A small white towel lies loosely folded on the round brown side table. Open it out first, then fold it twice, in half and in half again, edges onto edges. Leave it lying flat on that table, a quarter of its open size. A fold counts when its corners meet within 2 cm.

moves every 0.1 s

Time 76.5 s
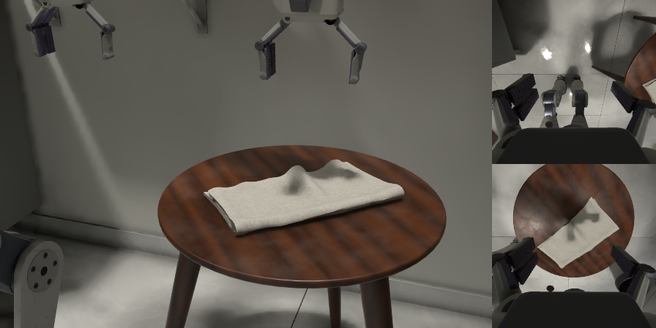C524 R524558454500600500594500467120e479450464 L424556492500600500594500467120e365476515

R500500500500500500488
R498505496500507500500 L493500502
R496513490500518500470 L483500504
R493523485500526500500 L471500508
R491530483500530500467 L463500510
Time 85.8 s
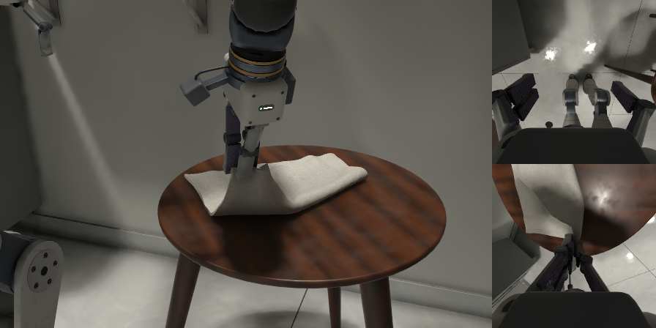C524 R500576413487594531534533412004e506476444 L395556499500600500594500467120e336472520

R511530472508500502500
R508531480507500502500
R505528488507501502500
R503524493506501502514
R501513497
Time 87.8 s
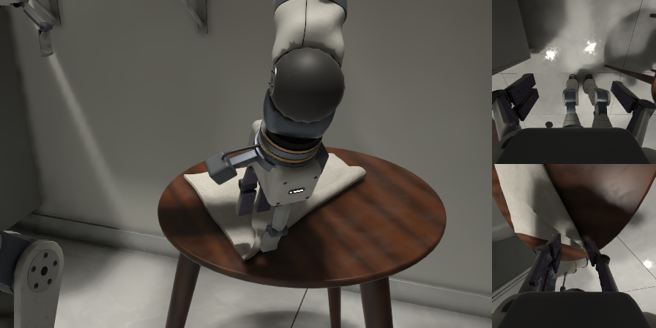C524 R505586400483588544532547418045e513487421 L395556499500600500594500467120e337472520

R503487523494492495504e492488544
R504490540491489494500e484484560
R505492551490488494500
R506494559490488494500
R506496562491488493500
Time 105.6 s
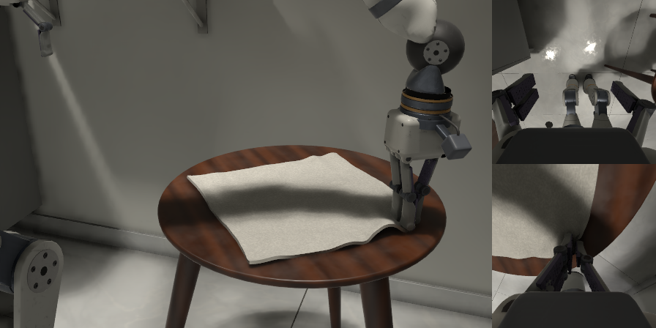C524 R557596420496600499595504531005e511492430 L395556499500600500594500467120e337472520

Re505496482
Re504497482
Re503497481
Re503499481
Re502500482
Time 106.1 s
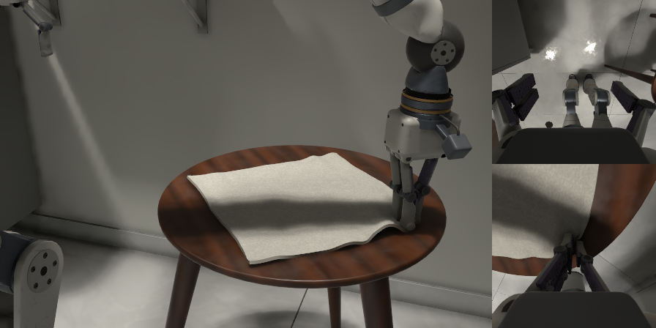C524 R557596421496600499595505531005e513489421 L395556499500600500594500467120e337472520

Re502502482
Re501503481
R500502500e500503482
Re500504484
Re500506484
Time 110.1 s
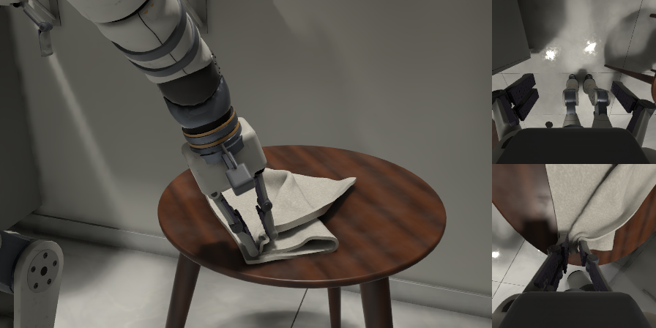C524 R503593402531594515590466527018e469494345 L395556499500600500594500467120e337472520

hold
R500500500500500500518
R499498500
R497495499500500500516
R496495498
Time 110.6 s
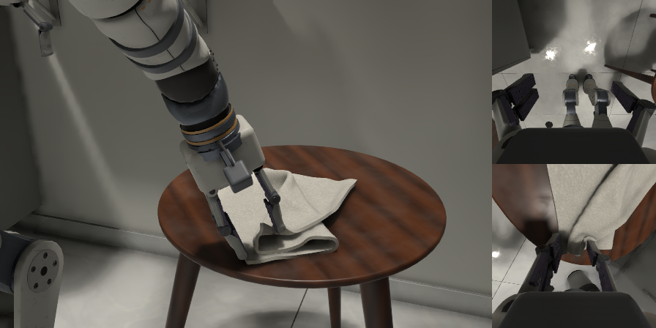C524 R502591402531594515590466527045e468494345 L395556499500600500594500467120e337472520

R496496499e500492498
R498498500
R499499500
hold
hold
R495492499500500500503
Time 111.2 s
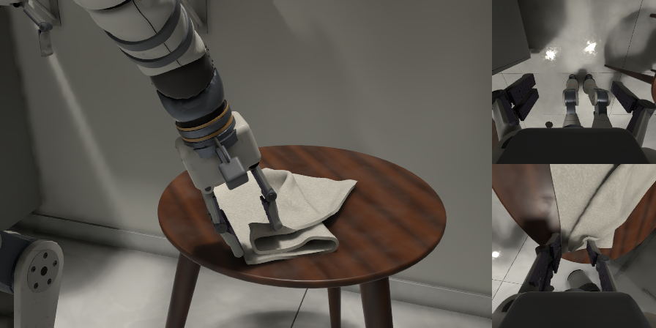C524 R501590402532594515590466527045e468492345 L395556499500600500594500467120e337472520

R492484499500501501500e500482498
R501482507500504503500e520479507
R515485519499508506500e536487515
R528488531498510508500
R535491539498511508500
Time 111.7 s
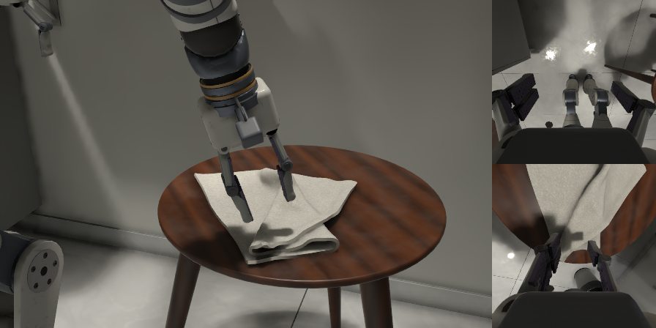C524 R507582410524596510595474517048e480485350 L395556499500600500594500467120e337472520

R539494545498511508500
R543495550498511508500
R545497552499511508500
R544499551499511508500
R541501547499511508500
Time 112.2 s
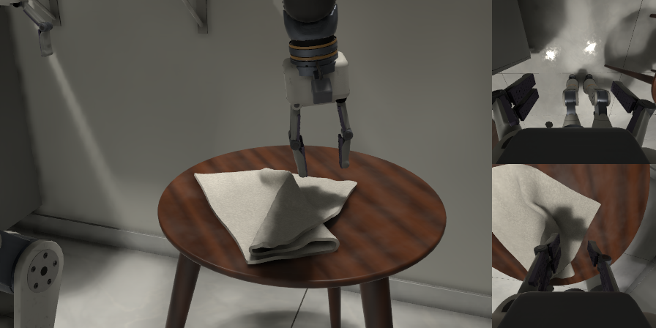C524 R529581436510599503599490498048e505488377 L395556499500600500594500467120e337472520

R538502543498511508500
R533502536498511507500
R526503528499509505500
R515502515500505502500
R506502504500502500500
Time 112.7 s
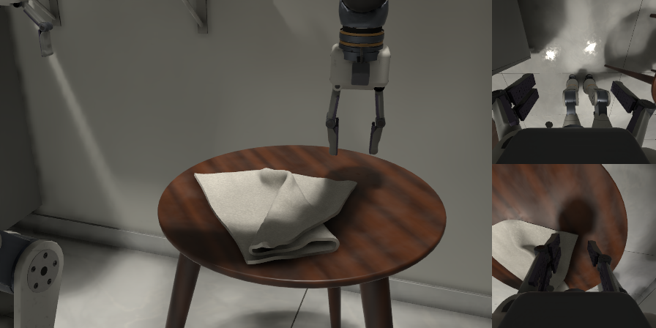C524 R542582452499600500599501483048e513487403 L395556499500600500594500467120e337472520

hold
hold
hold
hold
hold
R500500498
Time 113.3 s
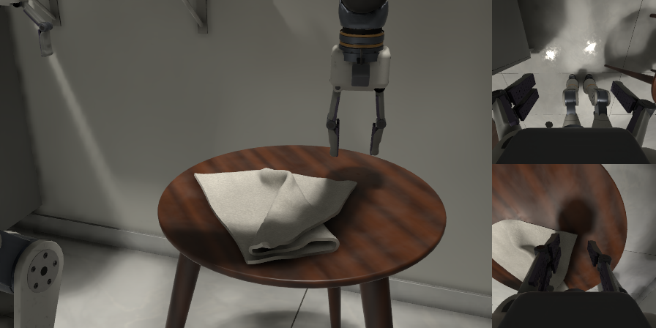C524 R542582451500600500599500483048e513487403 L395556499500600500594500467120e337472520

hold
hold
hold
R501511496500500502500
R503522492501500503500
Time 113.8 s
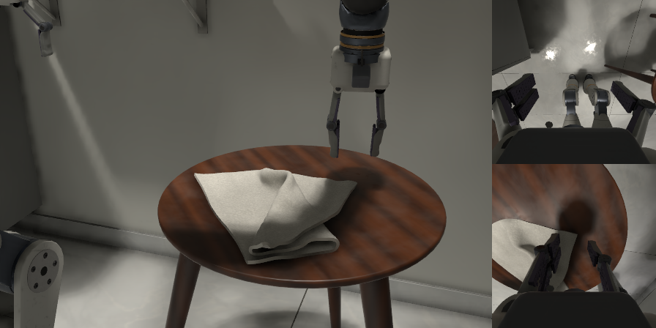C524 R542584450499600500599501483048e513487404 L395556499500600500594500467120e337472520

R503529492501500503500
R502529496501500503500
R501523498
R501514500
R500506500
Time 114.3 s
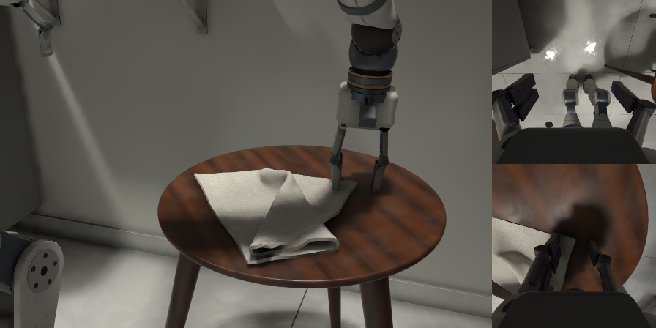C524 R543596448495600501598505483048e513492412 L395556499500600500594500467120e337472520

hold
hold
R500501500500500500492
hold
hold
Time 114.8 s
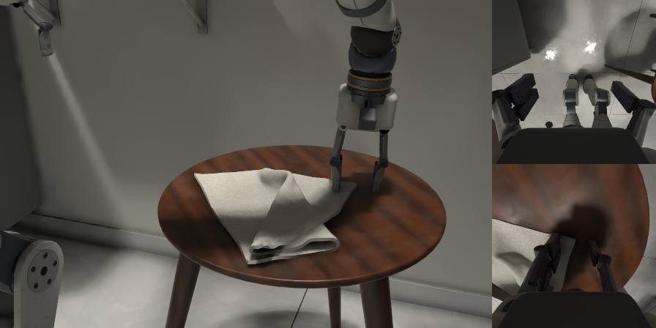C524 R543597448495600501598505483048e513492412 L395556499500600500594500467120e337472520

hold
hold
hold
R500500499500500499491
R498500500
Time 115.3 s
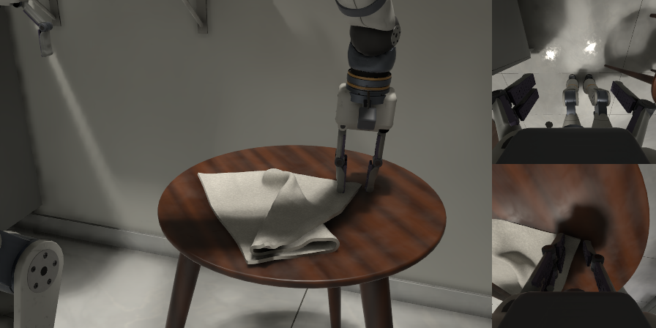C524 R543596448495600501598505483032e513492412 L395556499500600500594500467120e337472520

R497501500500500500492
R496501501
R496501501500500500490
R495501501500500500490
R495501501500500500494
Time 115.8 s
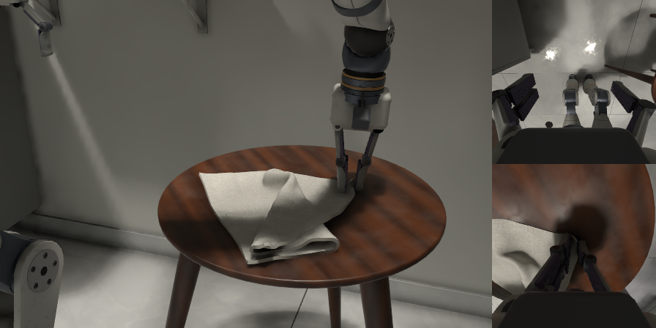C524 R541596448495600501598505483010e513491411 L395556499500600500594500467120e337472520

R495501501
R496501501500500500495
R495501501
R495502501
R497502501
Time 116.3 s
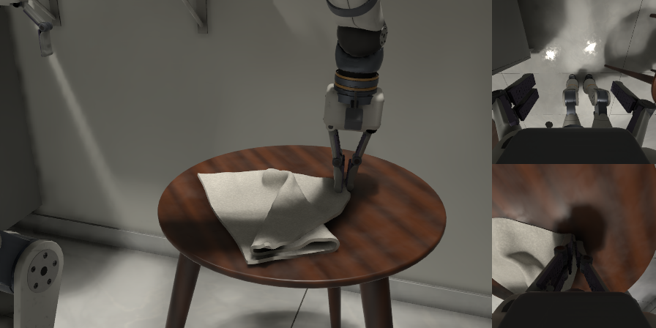C524 R538597449495600501598505483004e514491410 L395556499500600500594500467120e337472520

hold
hold
hold
R497491500499500497500
R493480501498500493500
R488470503498500492500
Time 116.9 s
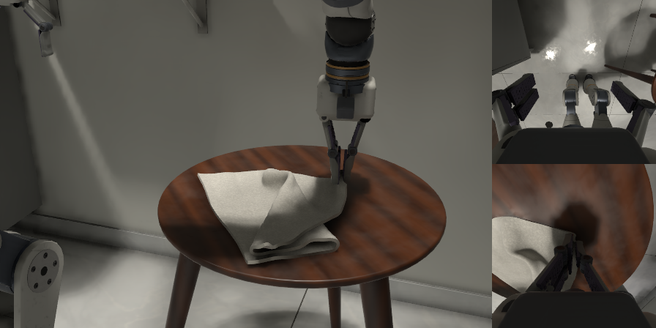C524 R536591449501600500599499483004e514488406 L395556499500600500594500467120e337472520

R481466504498500492500
R473465506498500491500
R465466508498500490500
R457469510498500490500
R451475511497500490500
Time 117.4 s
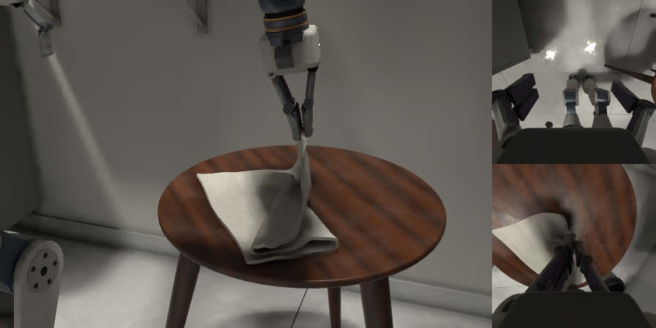C524 R519574452519598498597481483004e512487394 L395556499500600500594500467120e337472520

R448484512497500490500
R445493512497500490500
R447504511498500491500e505497560
R451514509498500491500e500504570
R459523508498500491500
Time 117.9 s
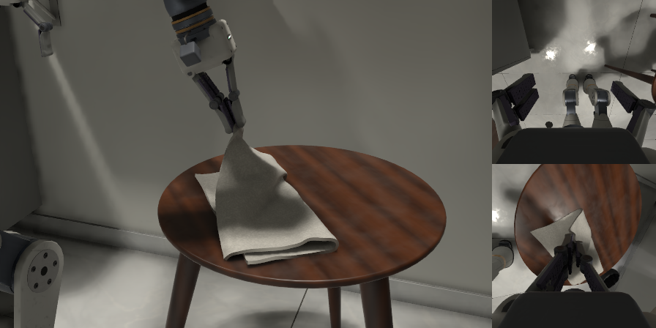C524 R492575458537593494591463484004e514485418 L395556499500600500594500467120e337472520

R469528507498500492500
R480530504498500493500
R489526502499500493500
R495516501
hold
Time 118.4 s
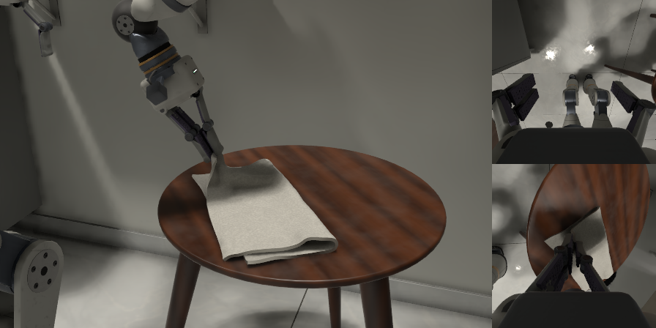C524 R485587459547588492587452485004e506494442 L395556499500600500594500467120e337472520

R500500500500500500500
hold
R500501500
R496506501
R492511502
R489514503
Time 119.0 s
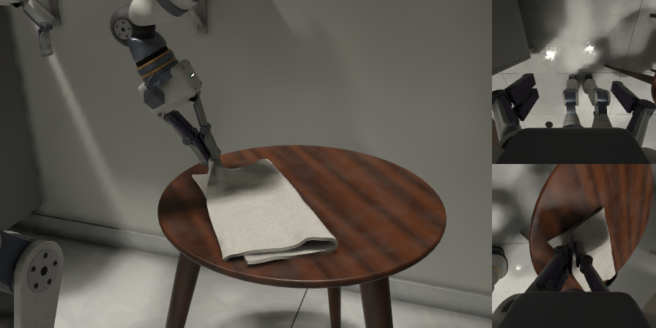C524 R483589460547588491586452485004e505496444 L395556499500600500594500467120e337472520

R489514503500500500514
R493509502
hold
hold
hold
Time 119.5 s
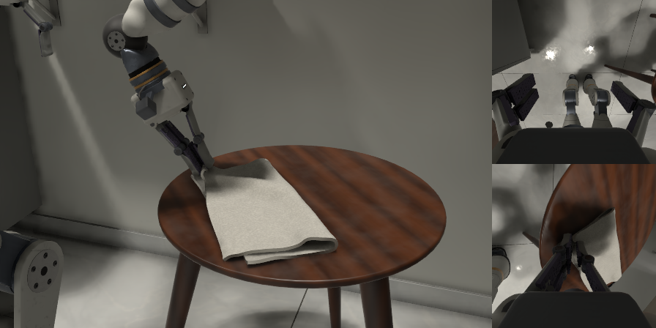C524 R480593460547588491586452485014e502500448 L395556499500600500594500467120e337472520

hold
R500499500500500500518
R499497500
R497494501500500500516
R496494501
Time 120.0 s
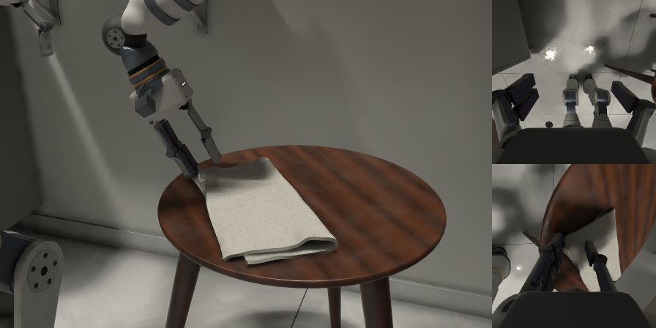C524 R480592461547588492586452485045e502499448 L395556499500600500594500467120e337472520

R495495501
Re500502499
R499499500
hold
hold
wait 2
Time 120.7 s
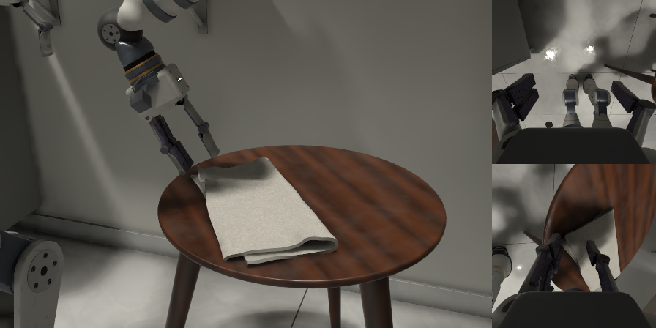C524 R479590461547588491586452485045e502499448 L395556499500600500594500467120e337472520

R500499501
hold
R500500501
hold
hold
R495492501500500500503
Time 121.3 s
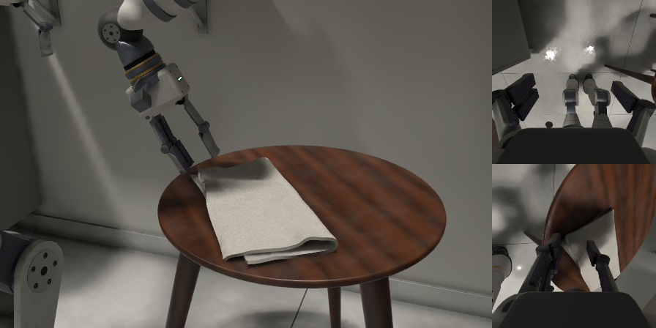C524 R479590461547588491586452485045e502499448 L395556499500600500594500467120e337472520

R492485501500499501500
R505486496500497504500
R521493487500495508504
R528496471500493510500
R526495457500492511500
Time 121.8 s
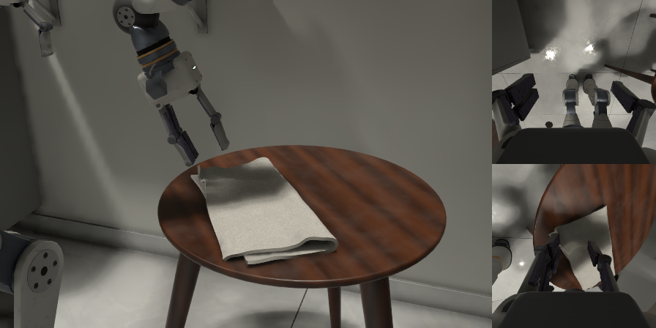C524 R484585456539592494592461491049e510491434 L395556499500600500594500467120e337472520

R520495448500492512500
R515496444500492512500
R510498441500492511500e476505378
R507501439500493511500e457502384
R507502439500493511500e449489409 Le500500501
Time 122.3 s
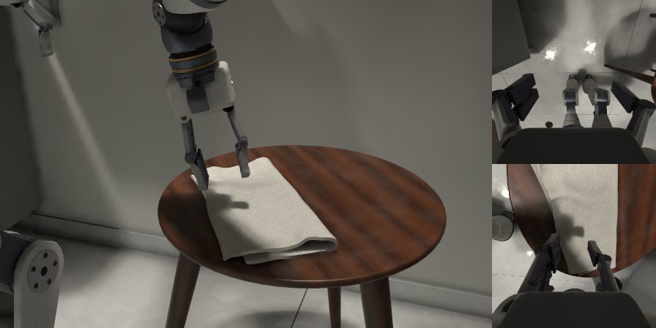C524 R491583427518598499598482505049e505489377 L395556499500600500594500467120e336472520

R506502442500492510500
R504502449499492510500
R502503459499492510500
R502502475500495507500
hold
